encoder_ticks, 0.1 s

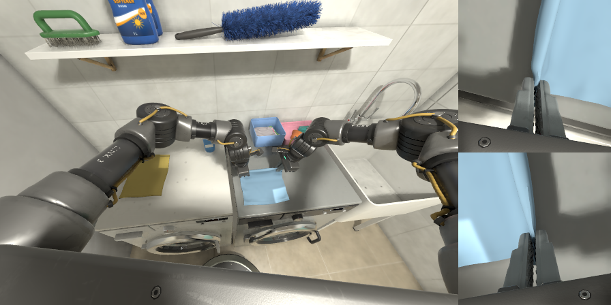R joints 87 29 -118 87 -45 0 46, 575 -198 376, 12 23 -97, 97 20 16, 5. L joints 80 1 -106 80 -60 -16 88, 540 -31 376, 20 -17 -96, -97 -20 -16, 4. Torso joints 864. Base. Head 5 50. Camera 127 7 1006, 64 6 -77, 9 -100 0
3038,2381,705,3043,1531,2047,2567,5,2961,2057,837,2958,1368,1864,3047,4,864,0,0,2048,2106,2616

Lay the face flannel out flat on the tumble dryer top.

3040,2427,711,3136,1547,1974,2582,6,2964,2051,836,3034,1342,1791,3115,6,864,0,0,2048,2106,2616
